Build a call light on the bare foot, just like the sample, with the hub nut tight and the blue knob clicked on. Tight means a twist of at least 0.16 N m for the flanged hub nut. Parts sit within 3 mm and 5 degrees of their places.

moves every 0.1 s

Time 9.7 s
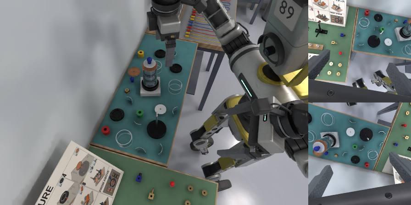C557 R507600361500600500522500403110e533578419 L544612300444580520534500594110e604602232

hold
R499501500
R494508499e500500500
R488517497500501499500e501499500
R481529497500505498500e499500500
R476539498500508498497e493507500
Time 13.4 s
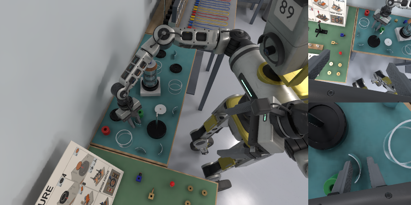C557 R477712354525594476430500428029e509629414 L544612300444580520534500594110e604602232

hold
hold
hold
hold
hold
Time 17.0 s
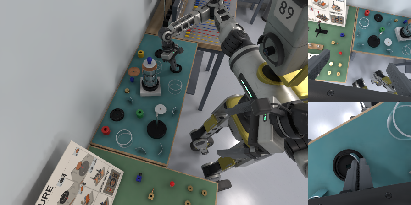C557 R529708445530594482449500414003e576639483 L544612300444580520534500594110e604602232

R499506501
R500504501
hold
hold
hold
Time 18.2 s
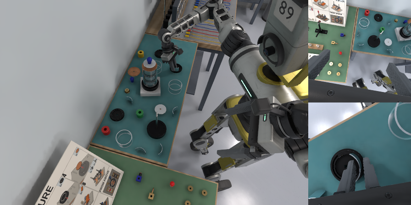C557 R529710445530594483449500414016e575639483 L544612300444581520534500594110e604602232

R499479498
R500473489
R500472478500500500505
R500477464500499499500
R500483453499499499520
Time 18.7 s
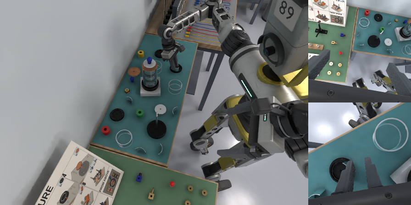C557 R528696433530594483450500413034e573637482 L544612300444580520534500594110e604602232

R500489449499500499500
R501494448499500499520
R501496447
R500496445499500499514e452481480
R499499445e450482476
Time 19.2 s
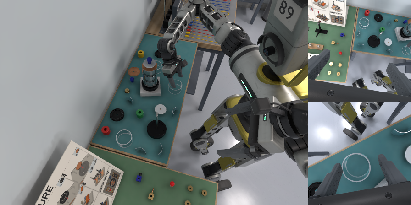C557 R529693404532593483451501413070e551630476 L544612300444581520534500594110e604602233

R498502446e450485469
R498505446499500499500
R497507447
R497512451
R496516458
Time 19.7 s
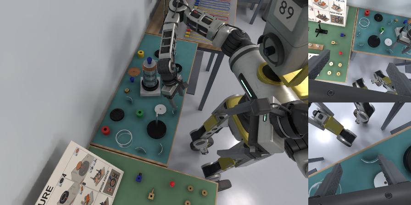C557 R529697377533593483451501413070e526625456 L544612300444581520534500594110e604602232

R496519474498500500500
R498519489e491505488
R499512498e497503495
hold
hold
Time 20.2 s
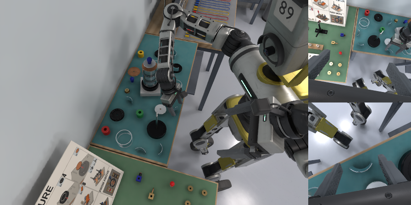C557 R528704372533593481451500413070e520627449 L544612300444581520534500594110e604602232

hold
R499509502
R498517503500499500500
R498520502
R499517501
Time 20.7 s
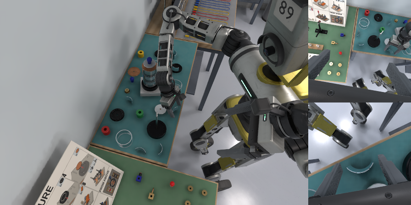C557 R527710373533593482452500412070e520630448 L544612300444580520534500594110e604602232

R500510500
hold
hold
R500500501500500500470
hold
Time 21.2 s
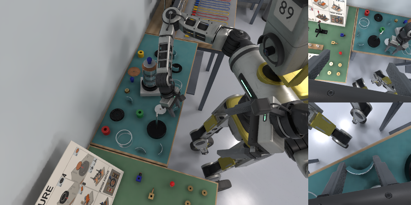C557 R527712373533593482452500412050e519631448 L544612300444580520534500594110e604602232

hold
hold
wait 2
R500490501
R501479505500502500500
R504472517500507500500
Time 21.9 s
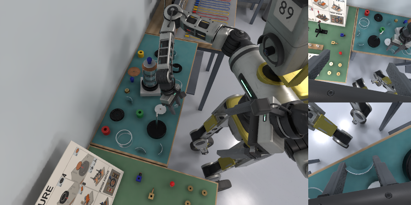C557 R527707374533593481451500413050e521629450 L544612300444581520534500594110e604602232

R506472531500514500500
R506477541500522500500e549495549
R505483546501527499500e560504550
R504487547500530499500e570512544
R504490547500531500500
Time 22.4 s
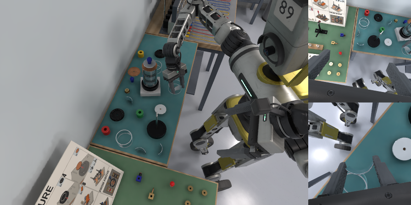C557 R530695398520592467416499446050e549629475 L544612300444580520534500594110e604602232

R504492547501531500500
R503494549501531499500
R502497549501531499500
R503500550501531499500
R503502552501531500500
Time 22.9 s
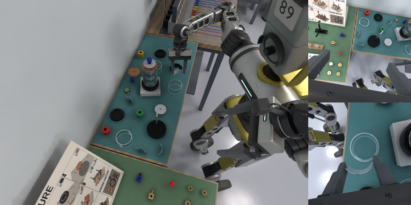C557 R531693424499592462400500501050e590643482 L544612300444581520534500594110e604602232

R503505552501531500500e557515486
R502508552501531500500e547512484
R501512549500530499500e536509485
R501520544500523499500e525507488
R502527535501515500500
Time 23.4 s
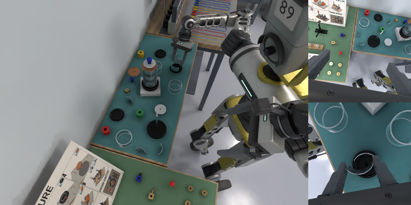C557 R532700449482592466413501550050e613649475 L544612300444580520534500594110e604602232

R502527522501508500500
R501522510
R500512503
R500504500
hold
hold
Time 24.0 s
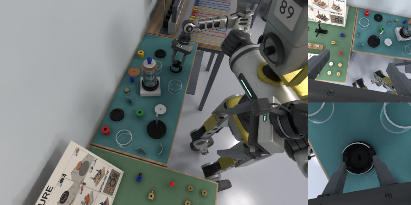C557 R532708453480593468416500554050e615650474 L544612300444580520534500594110e604602232

hold
R501502501500501500500
R503504502
R503506502500501500500
R501506501
Re500497501
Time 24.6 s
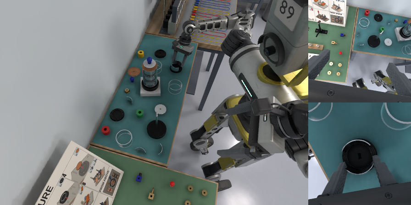C557 R533710454480593468416500555050e616650473 L544612300444580520534500594110e604602232

hold
hold
hold
R500500500
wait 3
R500500500500500500514
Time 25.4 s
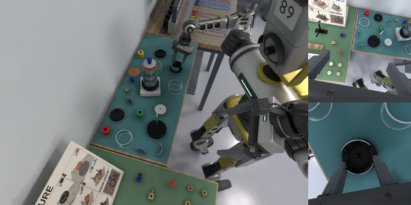C557 R533710454480593468416500555050e616649473 L544612300444580520534500594110e604602232

hold
hold
hold
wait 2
R499491500
R499480499
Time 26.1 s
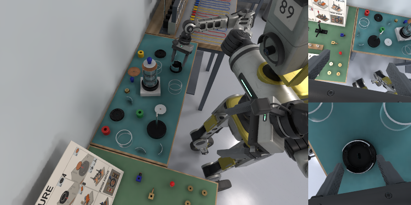C557 R533707454479593468416500555064e616649473 L544612300444581520534500594110e604602232

R499474489
R500474476501499500500e498498501
R500479462502491499500e488499506
R498486452503482498503e471495514
R495492448504475498500
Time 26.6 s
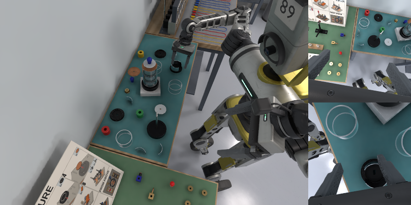C557 R533696436487594469408500539067e610646477 L544612300444580520534500594110e604602232

R493496449505471498494
R491497450506470498500
R487497450506469499493
R482498450506470500500
R478499451506473501497
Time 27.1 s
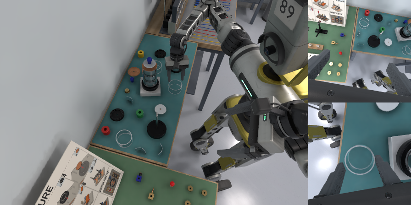C557 R526695409504598479401500483055e568635482 L544612300444580520534500594110e604602232

R475501453505483501500
R471502455505492502500e428477463
R468502458506498502500
R464503461506500502500
R460504464505501502500
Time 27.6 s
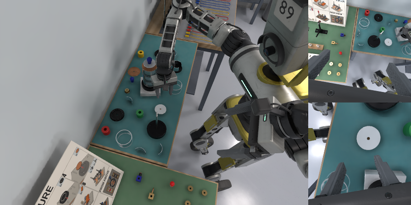C557 R512696387504599490404501471055e530624460 L544612300444580520534500594110e604602232

R457504468505501503503
R455505472505501503500
R454506476505501502496e476498458
R454508482504500501500
R457510487502500501500
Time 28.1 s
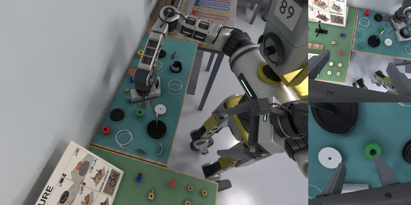C557 R488699372501600499404501472054e514623436 L544612300444580520534500594110e604602232

R471514494
R486516498
R495511501
hold
hold
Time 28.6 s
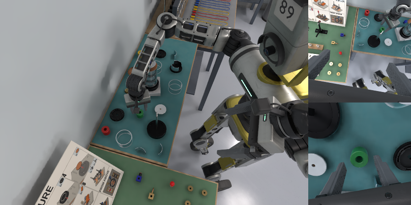C557 R480705370501600500404500472054e512627431 L544612300444580520534500594110e604602232

hold
hold
hold
R500507499
R500514499
R500516499
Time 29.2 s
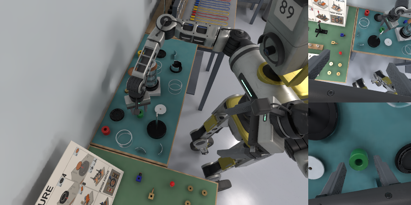C557 R480708370500600500404500473054e512628430 L544612300444580520534500594110e604602232

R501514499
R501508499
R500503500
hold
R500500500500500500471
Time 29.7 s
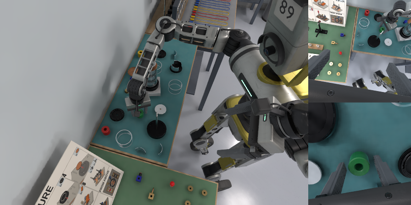C557 R480712370500600499404500473054e511630429 L544612300444580520534500594110e604602232

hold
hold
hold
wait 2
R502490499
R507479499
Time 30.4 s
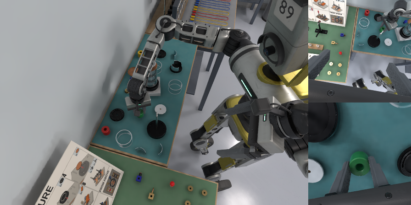C557 R481710370500600499404500473034e512630430 L544612300444581520534500594110e604602232

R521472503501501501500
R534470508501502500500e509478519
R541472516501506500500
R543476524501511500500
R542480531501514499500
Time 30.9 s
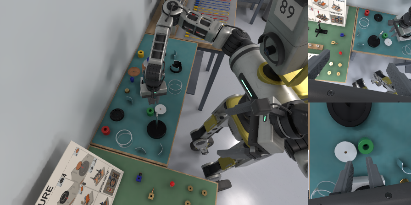C557 R500694378499600501401499484025e518620442 L544612300444580520534500594110e604602232

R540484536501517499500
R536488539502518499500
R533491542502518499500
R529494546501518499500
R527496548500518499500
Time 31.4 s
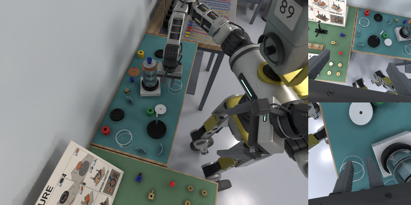C557 R518689401500600502401499517025e535621465 L544612300444580520534500594110e604602232

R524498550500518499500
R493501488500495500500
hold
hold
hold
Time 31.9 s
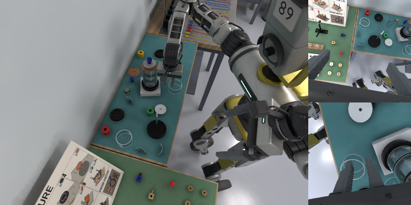C557 R517689399500600503401500515025e538622467 L544613299444581520534499594110e604602232

hold
R499497492499502500500
R496493481497504501506
R489495473491510502500
R482499467485515504515
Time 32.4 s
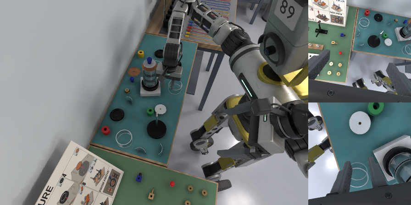C557 R515687391497600493404499526044e535621464 L544612300444580520534500594110e604602232

R475505465482518506500e494502496
R471510467481519508508
R468514471481519509500
R468517474482519510500
R470522479484517511500
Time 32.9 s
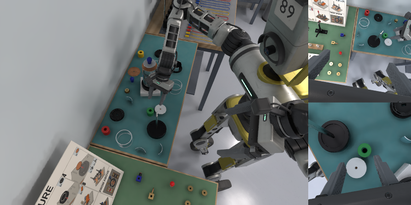C557 R499694375475590465419500558054e531625462 L544612300444581520534500594110e604602232

R476525484487512510500
R486523491493507506500
R495518496
R499510499499500501500
hold
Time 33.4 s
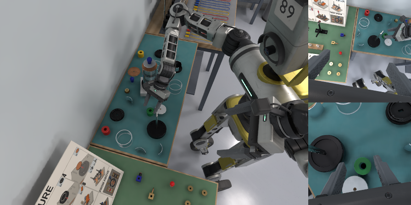C557 R494703371466585460424500565054e528633460 L544612300444581520534500594110e604602232

R500501501
hold
R500502500
R498507501
R497512501e497502497
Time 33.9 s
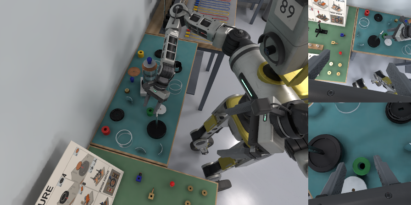C557 R493705372466585459424500565054e529633460 L544612300444580520534500594110e604602232

R498515501
R499513500
R500508501
hold
hold
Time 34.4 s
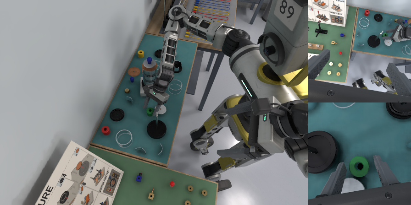C557 R493710372466585459424500565054e528635459 L544612300444580520534500594110e604602232

R500500500500500500471
hold
hold
hold
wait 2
R500490500
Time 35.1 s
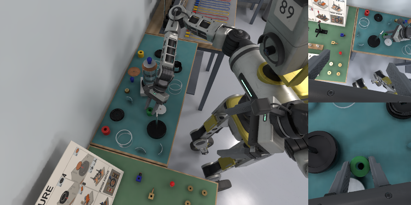C557 R493710372466585459424500565036e528635459 L544612300444580520534500594110e604602232

R501478501
R504465504
R508457507e514482512
R511453513501499500500e520481517
R514454518501498499500e527485522
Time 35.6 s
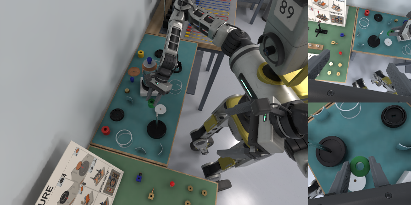C557 R496691375465585460424499564036e534627465 L544612300444580520534500594110e604602232

R517458523500498499500
R520463528501498499500
R522469534501498499500
R523476539501498499500
R523485543500497499500
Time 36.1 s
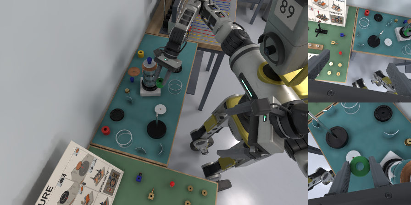C557 R506672392468585459421500562036e557629478 L544612300444581520534500594110e604602232

R522493546500497499500
R522502547500497500500e564532508
R522508548500497500500e563533500
R522515547e560530493
R520520547500498500500e557524488
